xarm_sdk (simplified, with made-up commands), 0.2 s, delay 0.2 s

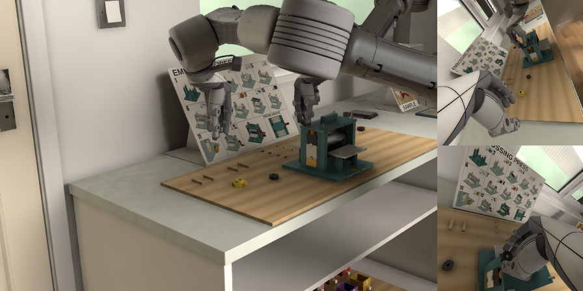R 585 73 916, 0 0 -100, 83 -55 0, 18, tips 16 33 134, 26 66 136, 7 68 135, -11 47 60. L 568 402 957, 0 0 -100, -50 87 0, 29, tips 15 -28 134, 25 -74 135, 7 -74 135, -12 -74 131. Base. Camera -282 1229 1281, 69 -67 -29, -70 -71 -3
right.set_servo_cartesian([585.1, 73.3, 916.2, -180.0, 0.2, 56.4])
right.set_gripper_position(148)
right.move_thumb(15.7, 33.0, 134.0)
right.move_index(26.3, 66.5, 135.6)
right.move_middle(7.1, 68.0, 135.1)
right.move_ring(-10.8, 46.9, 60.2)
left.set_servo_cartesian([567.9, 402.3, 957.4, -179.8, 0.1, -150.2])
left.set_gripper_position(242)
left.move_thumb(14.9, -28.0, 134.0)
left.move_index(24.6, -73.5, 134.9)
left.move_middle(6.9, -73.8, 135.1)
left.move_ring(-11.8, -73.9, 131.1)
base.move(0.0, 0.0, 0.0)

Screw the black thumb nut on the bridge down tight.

right.set_servo_cartesian([585.1, 73.1, 917.6, -180.1, -0.1, 89.6])
right.set_gripper_position(183)
right.move_thumb(15.5, 30.1, 133.8)
right.move_index(26.5, 69.4, 135.1)
right.move_middle(7.0, 70.6, 135.1)
left.set_servo_cartesian([567.6, 402.0, 957.7, -179.8, 0.1, -150.2])
left.move_thumb(14.9, -28.8, 133.6)
left.move_index(24.6, -74.1, 135.0)
left.move_middle(6.9, -74.5, 135.1)
